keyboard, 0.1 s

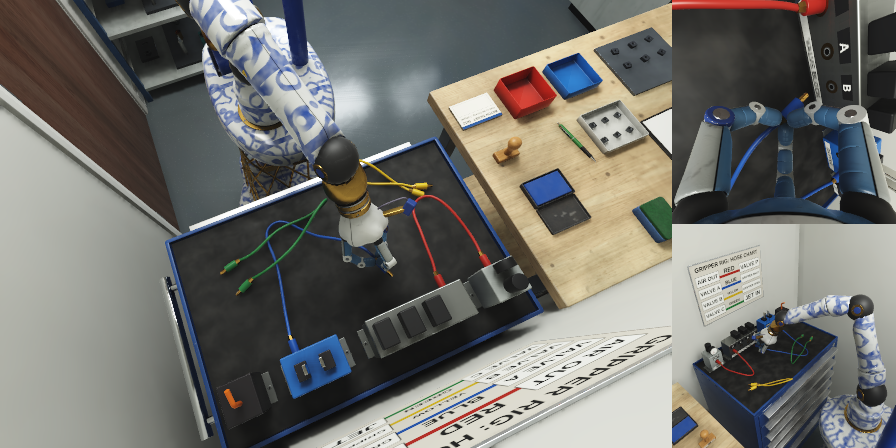R 76 723 190, 33 84 -44, -43 -28 -86, 7, tips 0 -11 132, 11 6 129, -8 7 133. Base. Camera 786, -1 94 35, 100 1 0

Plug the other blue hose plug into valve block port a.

> d14 f5 s3 k1 e4 x7
